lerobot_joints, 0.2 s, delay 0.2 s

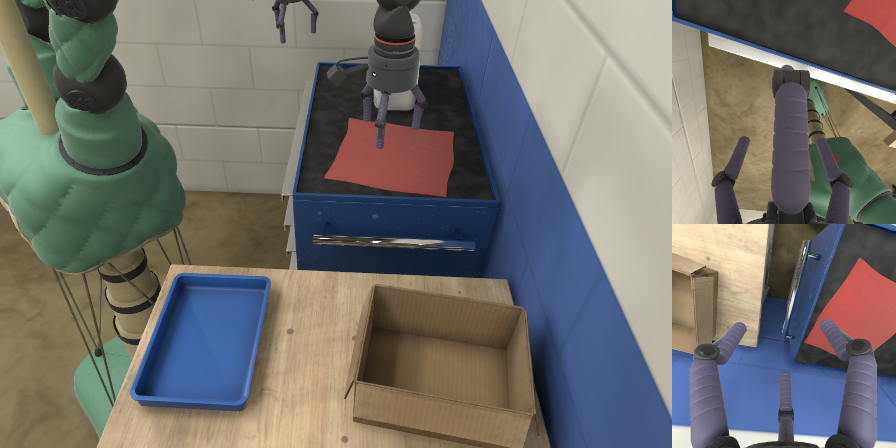R joints 40 4 18 81 -17 64 -34, 389 -571 1197, 0 0 -100, 1 100 0, 90. L joints -24 47 2 76 -20 64 34, 589 -37 1157, 0 0 -100, -1 -100 0, 100. Torso joints 355. Camera -200 -1089 1677, 50 55 -67, 75 -67 0
{"right_j1.pos": 40.5, "right_j2.pos": 4.4, "right_j3.pos": 18.3, "right_j4.pos": 81.1, "right_j5.pos": -16.9, "right_j6.pos": 63.6, "right_j7.pos": -34.0, "right_grip.pos": 88, "left_j1.pos": -24.2, "left_j2.pos": 47.1, "left_j3.pos": 1.7, "left_j4.pos": 76.2, "left_j5.pos": -20.2, "left_j6.pos": 64.4, "left_j7.pos": 33.8, "left_grip.pos": 98, "t1.pos": 355.4}

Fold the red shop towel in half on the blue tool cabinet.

{"right_j1.pos": 34.8, "right_j2.pos": 14.2, "right_j3.pos": 19.4, "right_j4.pos": 73.9, "right_j5.pos": -19.6, "right_j6.pos": 59.3, "right_j7.pos": -19.5, "right_grip.pos": 32, "left_j1.pos": -28.6, "left_j2.pos": 51.0, "left_j3.pos": 3.7, "left_j4.pos": 74.9, "left_j5.pos": -19.6, "left_j6.pos": 57.9, "left_j7.pos": 32.2, "left_grip.pos": 31, "t1.pos": 355.3}
